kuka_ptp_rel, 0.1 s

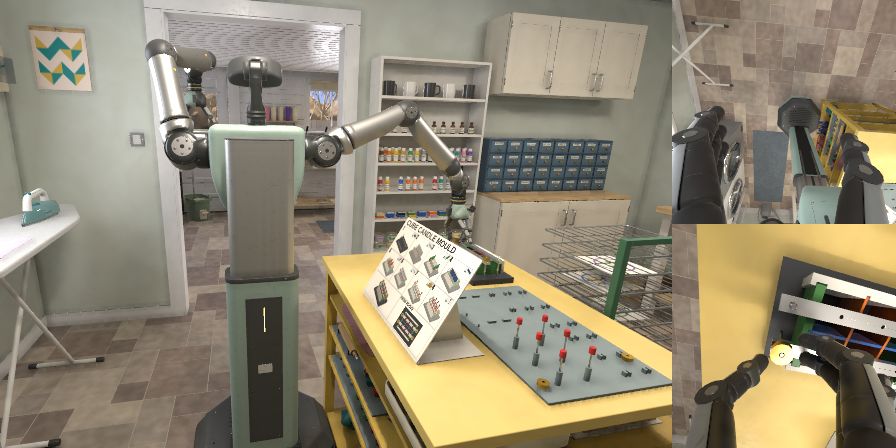R joints -10 120 -85 80 6 38 -101, 85 -808 948, -3 -1 -100, -95 -30 3, 35, tips 0 -27 145, 23 25 146, 0 25 147, -23 102 129. L joints 159 15 -145 83 -83 66 -143, 508 226 1361, 0 0 -100, 0 -100 0, 126, tips 0 76 145, 23 -74 147, 0 -74 147, -23 -74 147. Torso joints 785. Base. Camera -1349 66 1432, 94 -23 -26, -24 -97 3

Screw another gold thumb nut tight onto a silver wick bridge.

R: PTP_REL {A1 0.02, A2 0.02, A3 0.02, A4 0.03, A5 -0.05, A6 -0.01, A7 -0.03}
R: GRIP(34.9)
